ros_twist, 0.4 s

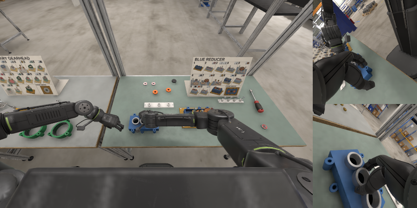R 420 85 912, 1 0 -100, 86 51 1, 45, tips 12 6 104, 20 64 106, 5 64 106, -8 34 55, -18 33 50. L 339 232 982, 0 0 -100, 15 99 0, 48, tips 13 -9 105, 20 -69 105, 5 -69 105, -8 -34 55, -18 -33 50. Base. Head 0 56. Camera 125 2 1549, 56 0 -83, 0 -100 0

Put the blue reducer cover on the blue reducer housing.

right_twist: {linear: {x: -0.001, y: 0.000, z: 0.014}, angular: {x: 0.00, y: 0.00, z: 0.00}}
right_gripper: {position: 0.028}
right_thumb: {thumb_x: 0.005, thumb_y: 0.079, thumb_z: -0.025}
right_index: {index_x: -0.003, index_y: -0.041, index_z: -0.010}
right_middle: {middle_x: 0.000, middle_y: -0.038, middle_z: -0.013}
right_ring: {ring_x: 0.000, ring_y: 0.000, ring_z: -0.009}
right_little: {little_x: 0.001, little_y: 0.002, little_z: -0.008}
left_twist: {linear: {x: 0.000, y: 0.000, z: 0.000}, angular: {x: 0.00, y: 0.00, z: 0.00}}
left_gripper: {position: 0.048}
left_thumb: {thumb_x: 0.000, thumb_y: 0.000, thumb_z: 0.000}
left_index: {index_x: 0.000, index_y: 0.000, index_z: 0.000}
left_middle: {middle_x: 0.000, middle_y: 0.000, middle_z: 0.000}
left_ring: {ring_x: 0.000, ring_y: 0.000, ring_z: 0.000}
left_little: {little_x: 0.000, little_y: 0.000, little_z: 0.000}
cmd_vel: {linear: {x: 0.000, y: 0.000}, angular: {z: 0.000}}
head: {pan: 0.00, tilt: 0.00}
